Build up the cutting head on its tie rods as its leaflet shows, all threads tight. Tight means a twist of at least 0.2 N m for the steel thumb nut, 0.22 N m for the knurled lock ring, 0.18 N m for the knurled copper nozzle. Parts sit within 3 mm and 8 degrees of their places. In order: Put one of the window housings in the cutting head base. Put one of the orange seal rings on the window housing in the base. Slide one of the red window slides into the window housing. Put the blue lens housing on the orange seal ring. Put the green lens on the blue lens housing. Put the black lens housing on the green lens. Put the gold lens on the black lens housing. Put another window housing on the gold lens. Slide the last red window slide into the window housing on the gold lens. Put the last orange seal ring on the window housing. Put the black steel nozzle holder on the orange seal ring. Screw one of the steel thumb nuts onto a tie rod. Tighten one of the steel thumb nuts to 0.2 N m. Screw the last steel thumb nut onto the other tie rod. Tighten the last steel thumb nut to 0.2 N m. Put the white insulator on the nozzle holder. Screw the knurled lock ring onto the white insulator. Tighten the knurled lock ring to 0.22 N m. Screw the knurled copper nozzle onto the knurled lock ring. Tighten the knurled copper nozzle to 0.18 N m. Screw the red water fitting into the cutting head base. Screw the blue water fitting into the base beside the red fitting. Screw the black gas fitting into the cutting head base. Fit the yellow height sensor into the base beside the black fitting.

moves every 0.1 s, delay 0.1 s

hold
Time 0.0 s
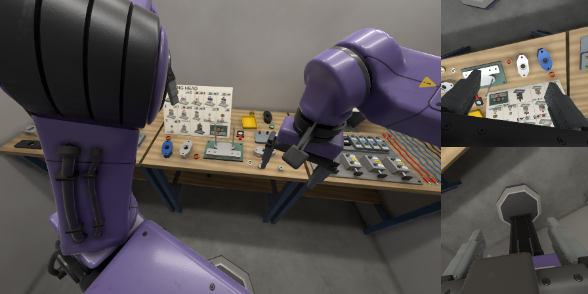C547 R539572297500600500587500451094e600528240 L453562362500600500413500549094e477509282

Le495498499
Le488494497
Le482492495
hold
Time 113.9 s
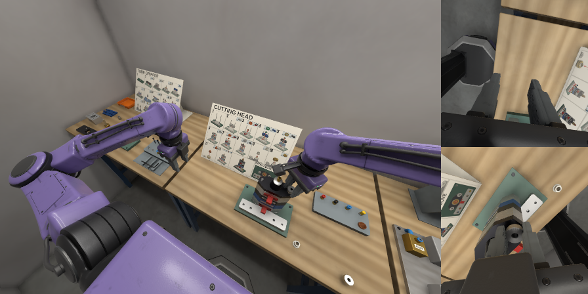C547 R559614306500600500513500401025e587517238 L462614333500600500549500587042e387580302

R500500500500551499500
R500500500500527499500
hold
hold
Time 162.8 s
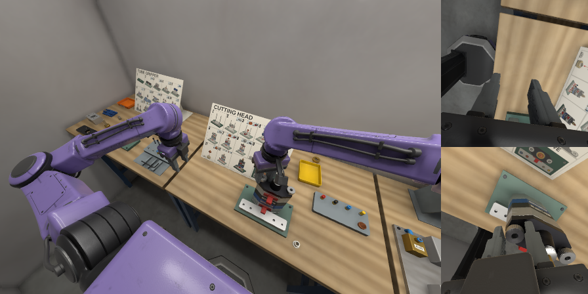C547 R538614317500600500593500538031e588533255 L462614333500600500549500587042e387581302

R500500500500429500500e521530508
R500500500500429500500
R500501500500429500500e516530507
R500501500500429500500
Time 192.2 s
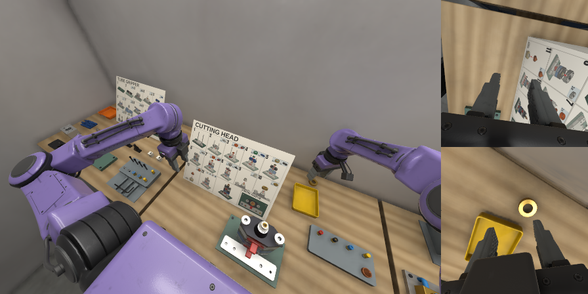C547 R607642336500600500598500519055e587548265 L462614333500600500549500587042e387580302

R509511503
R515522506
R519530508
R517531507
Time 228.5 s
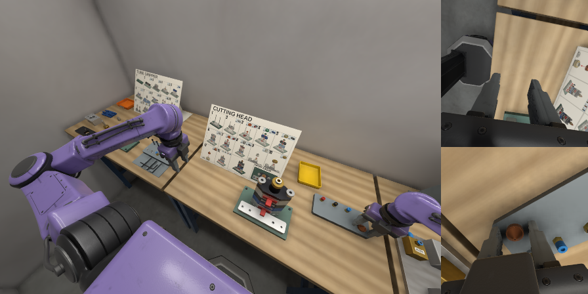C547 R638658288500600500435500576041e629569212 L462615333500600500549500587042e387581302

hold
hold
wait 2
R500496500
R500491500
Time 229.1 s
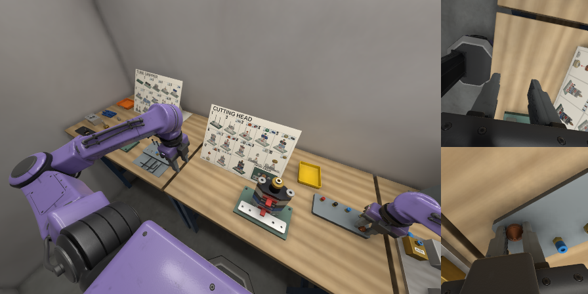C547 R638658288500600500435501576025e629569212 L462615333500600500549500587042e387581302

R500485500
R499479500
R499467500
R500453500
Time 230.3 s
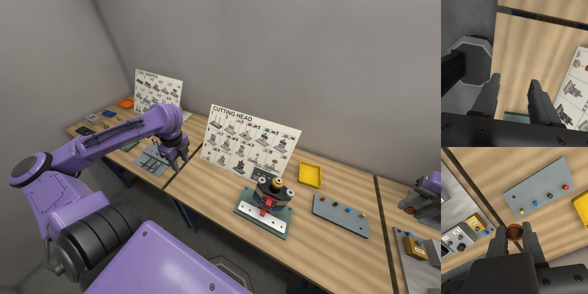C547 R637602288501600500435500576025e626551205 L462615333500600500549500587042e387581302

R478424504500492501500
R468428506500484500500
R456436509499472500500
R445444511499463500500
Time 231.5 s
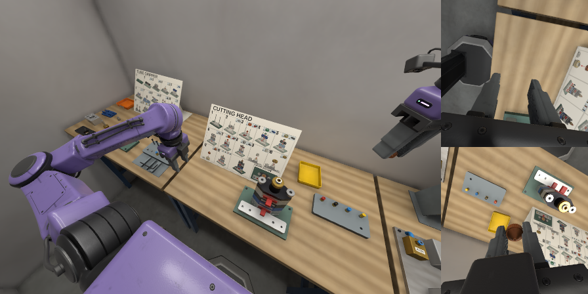C547 R581556301501600500403501476025e608528226 L462615333500600500549500587042e387580302

R426505519500448501500e482509547
R432522518500444501500
R443542515500442501500
R455557512500444501500
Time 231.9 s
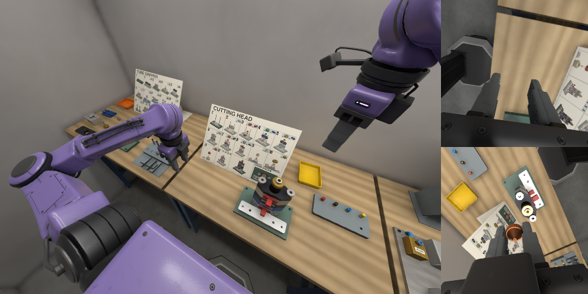C547 R558561307501600500436500423024e603533242 L463615333500600500549500587042e388581302

R468569508500448501500
R478574506500454501500e511566530
R487572503500462501500e510568524
R493564502501469501500e508570518
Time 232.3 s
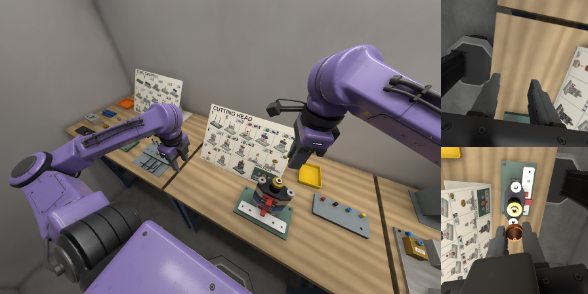C547 R548585310500600499487499401024e606553253 L462615333500600500549500587042e387581302

R497548500501479500500e504554511
R498533500500488500500e502539506
R499517499500495500500e501518502
hold
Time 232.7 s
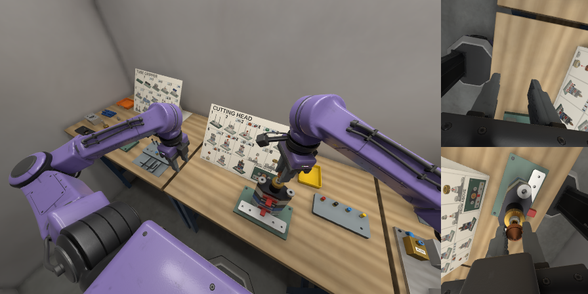C547 R547598310500600500506500400024e607568256 L462614333500600500549500587042e387580302

hold
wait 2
R501503501
R501506501
R501508500
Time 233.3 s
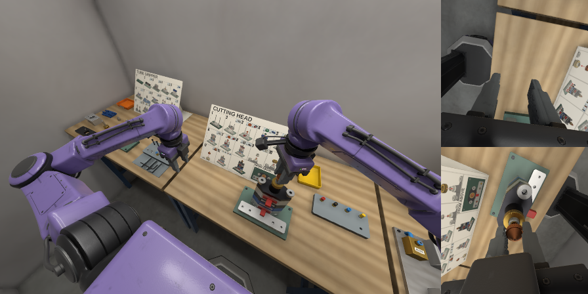C547 R547600310500600500507500400024e607569256 L462615333500600500549500587042e387581302

R500509500
R500508500
R500506500
hold
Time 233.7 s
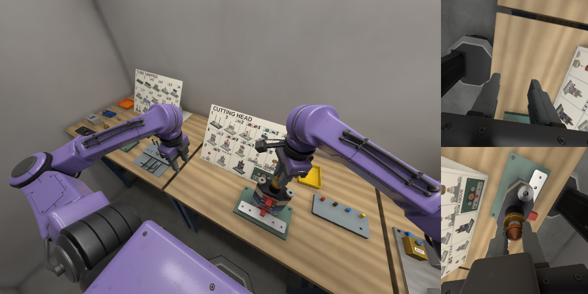C547 R547603310500600500507500400024e607571256 L462615333500600500549500587042e387581302

R500502500
hold
hold
R500502500500525500500
R500502500500549500500e503481495
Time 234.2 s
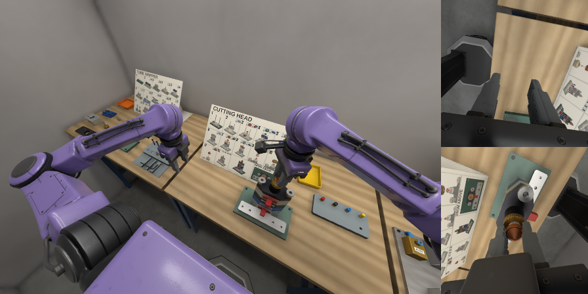C547 R547603310500600500506500400024e607571256 L462615333500600500549500587042e387581302

R500502500500570500500
R500502500500575500500e502470492
R500502500500577500500
R500502500499577500500e498469493
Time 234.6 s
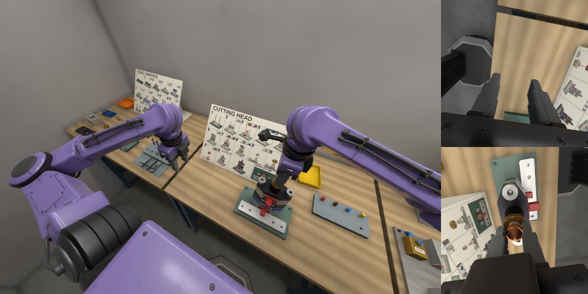C547 R547602310500600501436500423024e608560253 L462615333500600500549500587042e387581302

R500502499499577500500
R500502499499577500500e495469492
R500502499499577500500
R499501499499577500500e491469492
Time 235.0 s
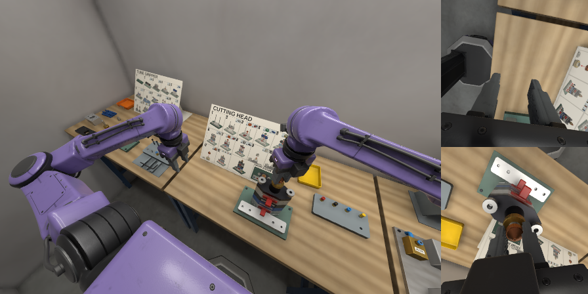C547 R547602310500600501400500502024e607549250 L462615333500600500549500587042e387581302

R499501499500577500500
R499501499500577500500e488470492
R499501500500577500500
R499501500500576500500
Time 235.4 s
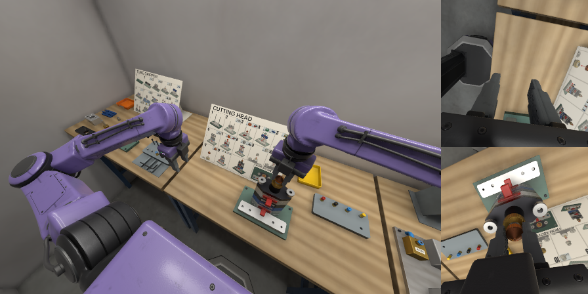C547 R547602310500600500439500579024e603539248 L462614333500600500549500587042e387580302

R499501500500576500500e481469491
R499501500500576500500
R499501500500577500500e478472491
R499501500500576500500
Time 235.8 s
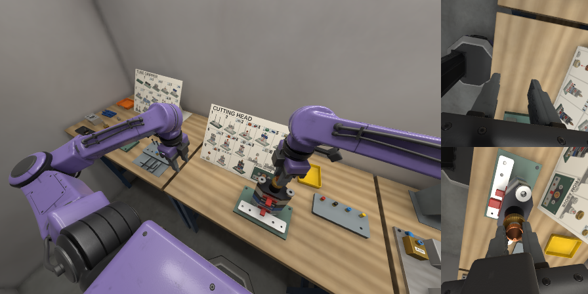C547 R547602310500600500523500597024e596528245 L462614333500600500549500587042e387580302

R499501500500576500500
R499501501500576500500e469472491
R499501501500577500500
R499501501500576500500
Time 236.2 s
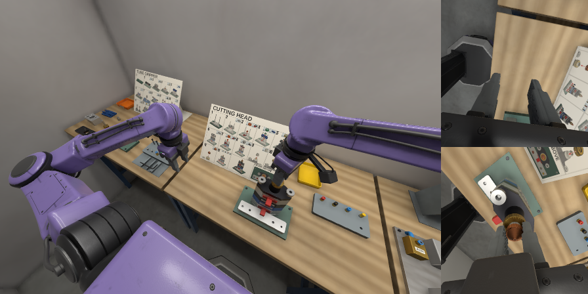C547 R547602310500600500590500543024e586519242 L462614333500600500549500587042e387580302

R499501501500576500500e462478491
R500501501500576500500
R500501501500576500500
R500501501500576500500e458487493
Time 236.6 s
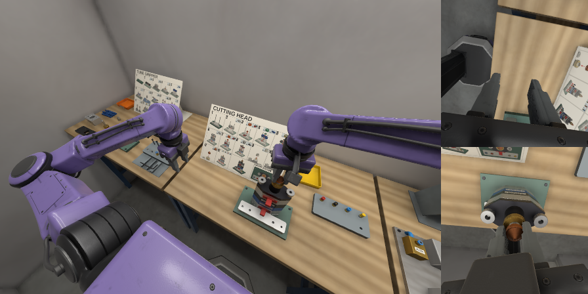C547 R547603310500600500590500457024e573512239 L462615333500600500549500587042e387580302

R500501501501576499500
R500501501501576499500e467493495
R500501501500576499500e480496497
R500501500500572500500e493499499
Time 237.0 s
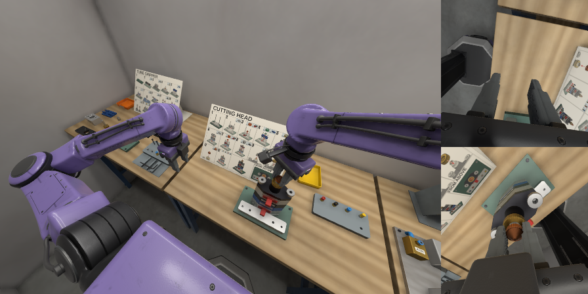C547 R547602310500600500523500403024e561509237 L462614333500600500549500587042e387580302

R500501500500551500500
R500501500500527500500
hold
hold
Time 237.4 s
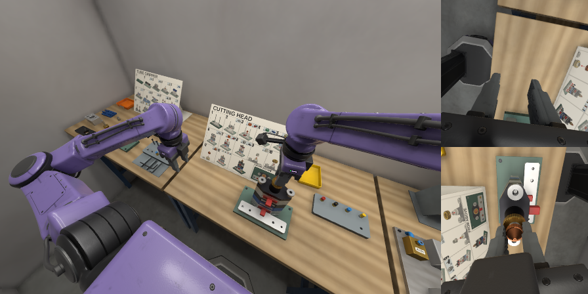C547 R547602310500600500468500405024e559509236 L462614333500600500549500587042e387580302

R500500500500500500500
R500501500500500500510
R500501500500500500509
R500500500500496500500
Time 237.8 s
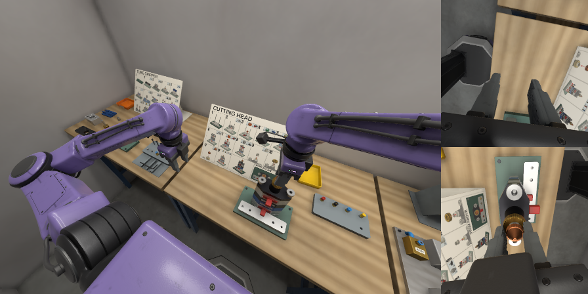C547 R547603310500600500467500406034e559509236 L462614333500600500549500587042e387580302

R500500500500477500500e517502502
R500500500500454500500
R500500500500437500500
R501500500500430500500e541511506
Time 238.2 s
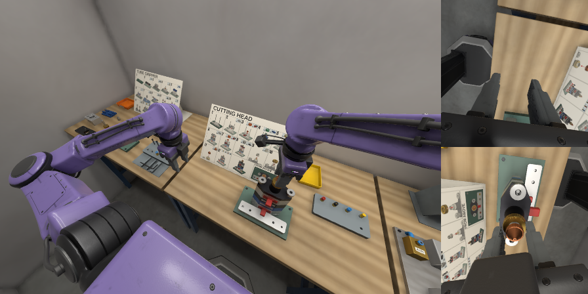C547 R547603310500600500498500400033e567510237 L463615333500600500549500587042e388581302

R501500500500429500500
R500500500500429500500
R500500500500429500500e539519508
R500500500500429500500
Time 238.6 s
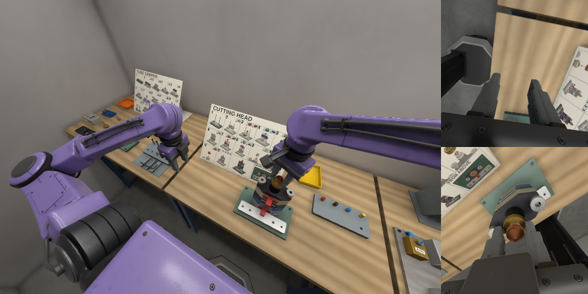C547 R547603310500600500572500431033e580515240 L462615333500600500549500587042e387581302

R500500500500429500500
R501500500500429500500e533525509
R500500499500429500500
R500500500500429500500e529529510
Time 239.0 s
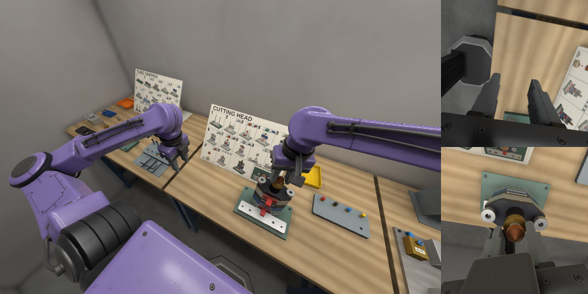C547 R547603310500600500600500507033e591523243 L462615333500600500549500587042e387581302

R500500500500429500500
R500500500500429500500e523530510
R500500500500429500500
R500501499500429500500e519530509
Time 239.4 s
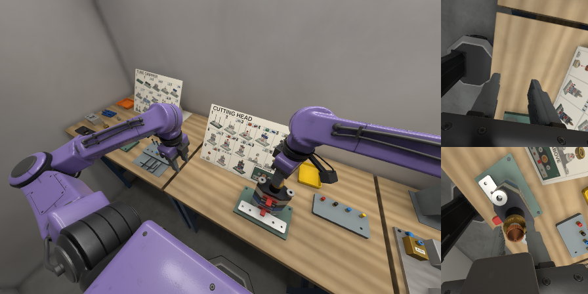C547 R547602310500600500562500579033e600533246 L462615333500600500549500587042e387581302

R500500500500429499500
R500501500500429499500e515531509
R500500500500429500500
R500500500500429500500e512532509
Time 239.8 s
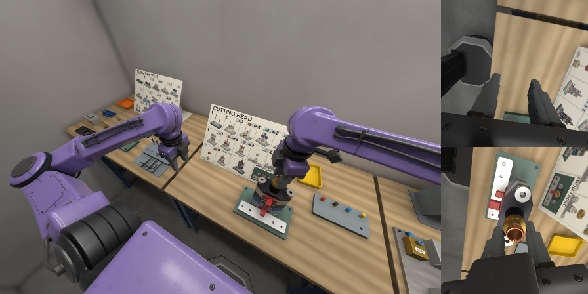C547 R547603310500600500483500599033e605543249 L462615333500600500549500587042e387581302

R500500500500429500500
R500500500500429500500e508531508
R500501499500429500500
R500500500500429500500e505533508
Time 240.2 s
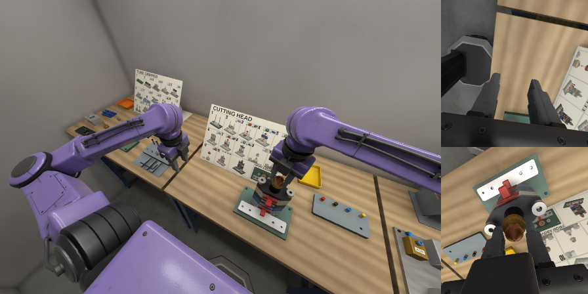C547 R547603310500600500416500554033e607553252 L462615333500600500549500587042e387581302

R500500500500429500500
R500500500500429500500
R500501500500429500500e500530507
R500501500500428500500
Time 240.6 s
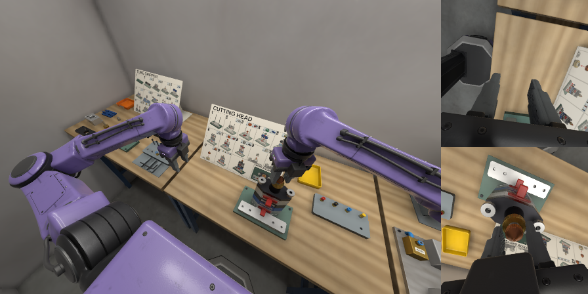C547 R547603310500600500404500474033e608563254 L462615333500600500549500587042e387581302

R500500500500428500500e497534508
R500500500500429500500
R500500499500429500500
R500501499500433500500e492528507
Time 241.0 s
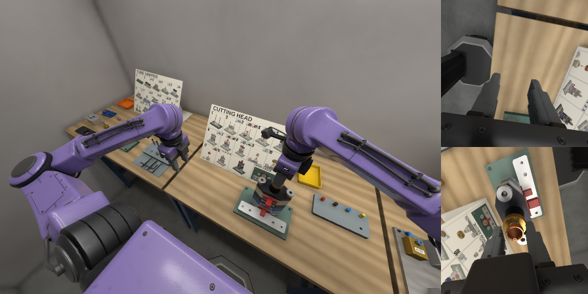C547 R547604310500600500455500411033e607574256 L462616333500600500549500587042e387581302

R500500499500452500500
R500500500500474500500
hold
R500500500500499500479
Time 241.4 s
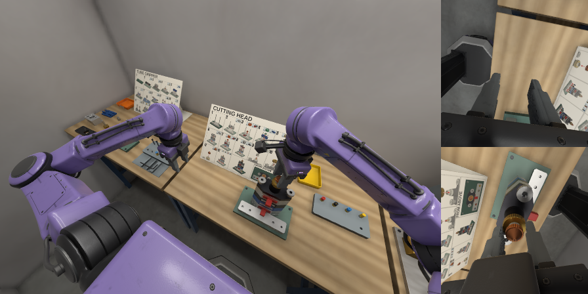C547 R547603310500600500507500400033e605579257 L462615333500600500549500587042e387580302

hold
hold
hold
hold
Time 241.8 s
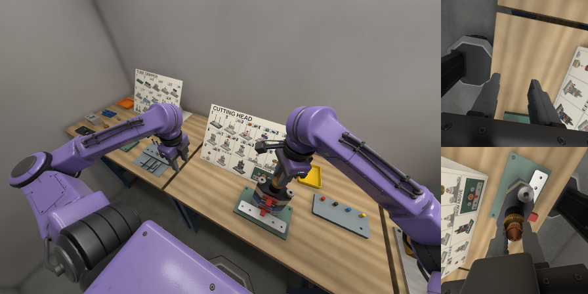C547 R547603310500600500507500400024e605579258 L462615333500600500549500587042e387581302

hold
R500500500500525500500
R500500500500549500500
R500500500500570500500e507471494
R500501500500575499500
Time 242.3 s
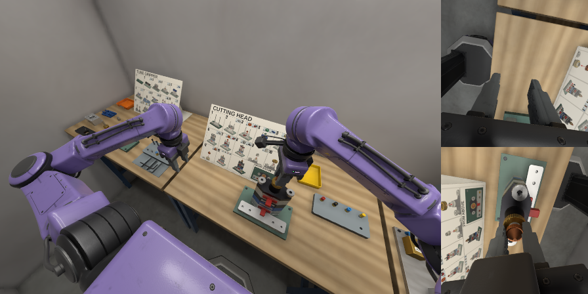C547 R547603310499600500464500407024e607573256 L462615333500600500549500587042e387581302

R500501500500577499500
R500501500500577500500e503466492
R500501500500577500500
R500501500499576500500e499469492
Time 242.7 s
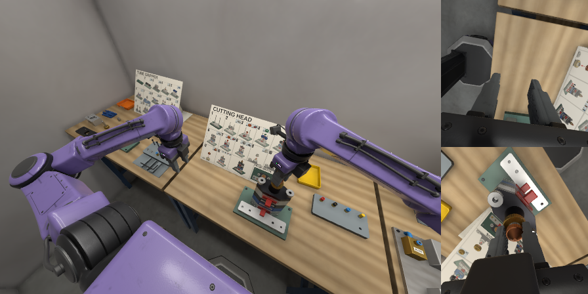C547 R547603310500600501405500469024e608562254 L462615333500600500549500587042e387581302

R500501500499576500500
R499501500499576500500e496469492
R499501500500577500500
R499501500500577500500e493470492
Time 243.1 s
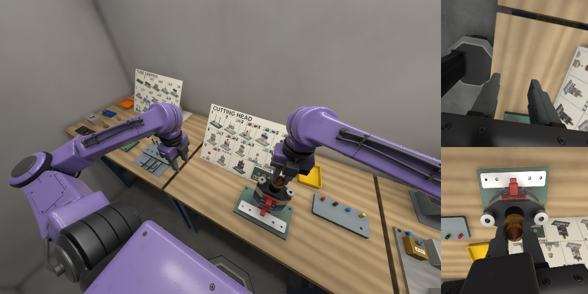C547 R547603310500600500416500555024e607551251 L462614333500600500549500587042e387580302

R499501500500576500500
R499501500500576500500e490471492
R499501500500576500500
R499501500500576500500e486470491
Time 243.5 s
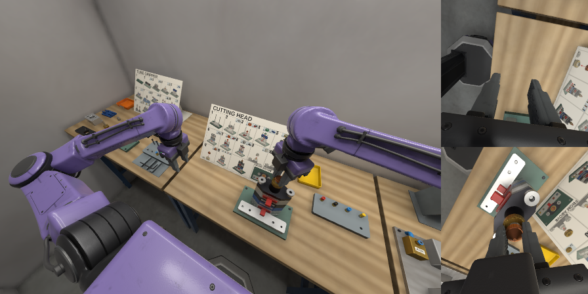C547 R547603310500600500490500600024e603540248 L462614333500600500549500587042e387580302

R499501500500576500500
R499501500500576500500e481470491
R499501500500576500500
R499501500500576500500e476471491
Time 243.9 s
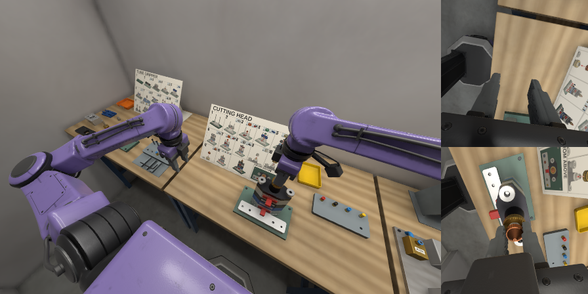C547 R547603310500600500571500570024e597530245 L462615333500600500549500587042e387580302

R499501500500576500500
R499501500500576500500e471473491
R499501500500576500500
R499501500500576500500e466476492
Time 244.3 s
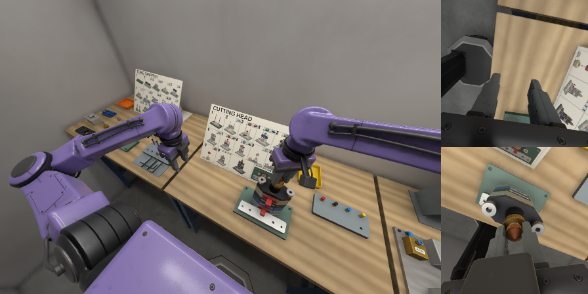C547 R547603310500600500599500489024e588520242 L462615333500600500549500587042e387580302

R500501500500576500500
R500501500500576500500
R500501500500576500500e459482493
R500501500500576500500
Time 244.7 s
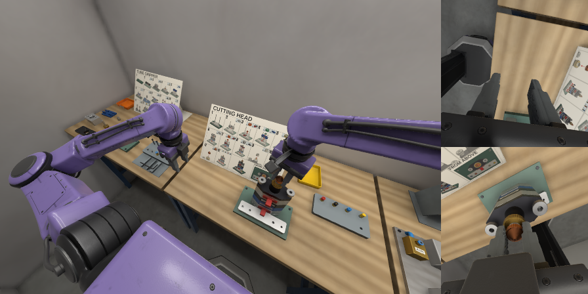C547 R547603310500600500554500416024e575512239 L462615333500600500549500587042e387580302

R500501500500576500500
R500501500500572500500e459491495
R500501500500551499500
R500501500500527499500
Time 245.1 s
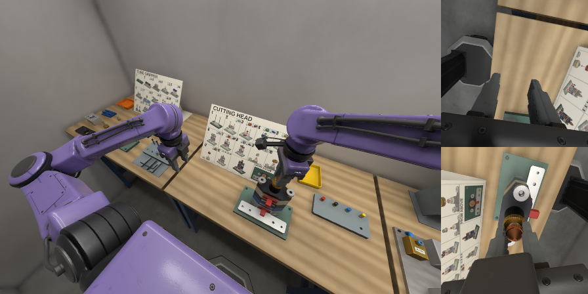C547 R547603310499600500474500403024e562509237 L463615333500600500549500587042e387580302

hold
hold
hold
R500501500500499500510
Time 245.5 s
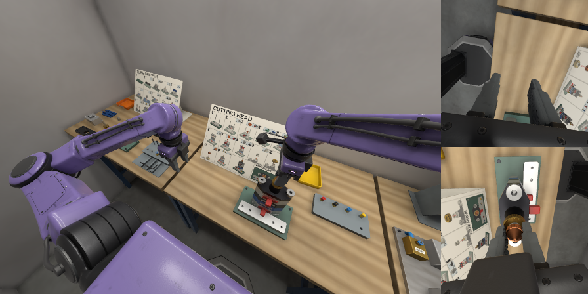C547 R547603310500600500467500406024e560509237 L462615333500600500549500587042e387581302

R500501500500499500509
hold
hold
R500499500500496500500
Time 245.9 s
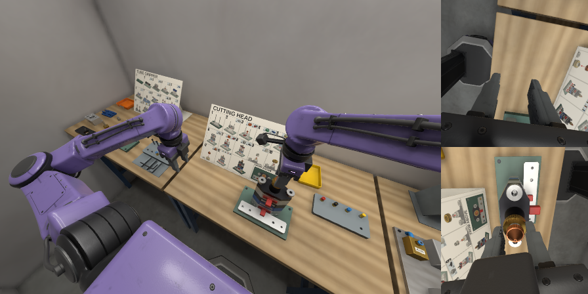C547 R547603310500600500467500405033e560509237 L462615333500600500549500587042e387581302

R500499500500478500500
R500500500500456500500
R500500500500439500500e536508505
R501501500500432500500
